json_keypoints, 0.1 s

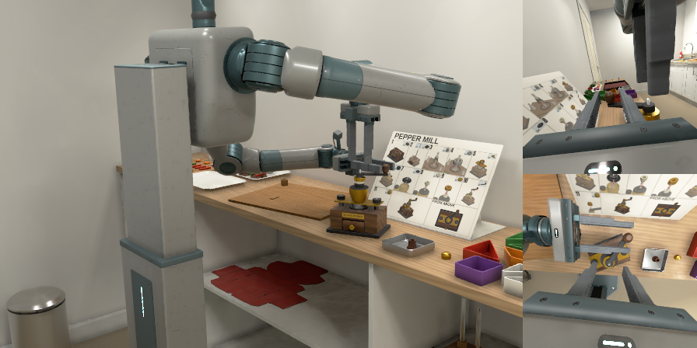R 512 -123 231, 0 0 -100, -9 -100 0, 60. L 585 -158 197, -2 -100 0, -100 2 0, 46. Base. Camera -842 -1400 607, 59 78 -22, 79 -61 -3
{"right": {"points": [512.3, -122.8, 351.3, 515.8, -82.8, 231.3, 508.4, -162.7, 231.3]}, "left": {"points": [586.9, -37.8, 196.5, 551.6, -157.1, 196.5, 617.5, -158.4, 196.8]}, "base": [0.0, 0.0, 0.000]}

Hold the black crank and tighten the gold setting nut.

{"right": {"points": [512.1, -122.6, 351.4, 515.7, -82.5, 231.5, 508.4, -162.4, 231.4]}, "left": {"points": [586.7, -56.3, 198.4, 551.7, -175.7, 198.3, 617.6, -176.8, 198.6]}}
